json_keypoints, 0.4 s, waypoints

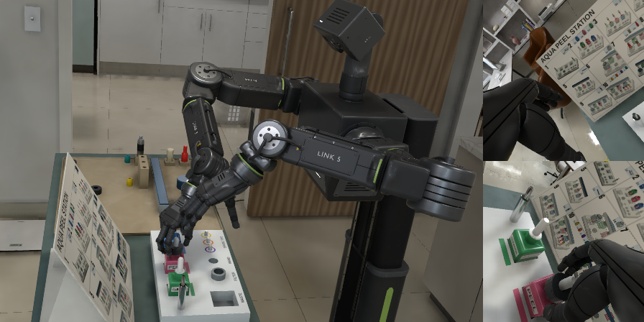R 471 115 101, -1 -1 -100, 84 55 -1, 46, tips 12 10 104, 20 68 105, 5 69 105, -9 35 52, -18 34 47. L 453 344 290, 0 0 -100, -100 0 0, 81, tips 13 10 103, 18 -89 104, 3 -90 105, -11 -90 102, -24 -88 86. Base. Camera 678 1288 836, -25 -88 -39, -97 23 11
{"right": {"points": [472.1, 116.8, 220.6, 443.8, 97.0, 101.1, 499.1, 133.1, 100.3], "thumb": [11.6, 10.2, 104.2], "index": [19.9, 68.3, 105.4], "middle": [5.1, 69.5, 105.2], "ring": [-8.6, 34.5, 51.8], "little": [-18.4, 33.7, 46.9]}, "left": {"points": [453.4, 343.9, 409.6, 402.9, 343.6, 289.7, 503.5, 343.6, 289.5], "thumb": [12.6, 10.3, 103.3], "index": [17.7, -89.0, 104.3], "middle": [3.3, -89.5, 105.3], "ring": [-10.6, -90.1, 102.1], "little": [-23.7, -87.9, 85.7]}, "base": [0.0, 0.0, 0.000]}

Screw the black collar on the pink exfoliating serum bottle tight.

{"right": {"points": [473.7, 116.4, 221.1, 465.8, 84.2, 101.2, 481.2, 147.7, 101.0], "thumb": [11.8, 9.9, 104.1], "index": [19.4, 68.2, 105.4], "middle": [5.2, 68.9, 105.5], "ring": [-8.6, 34.5, 54.5], "little": [-17.5, 32.4, 49.4]}, "left": {"points": [453.5, 344.6, 409.4, 403.0, 344.3, 289.5, 503.6, 344.4, 289.3]}, "base": [0.0, -0.1, 0.000]}
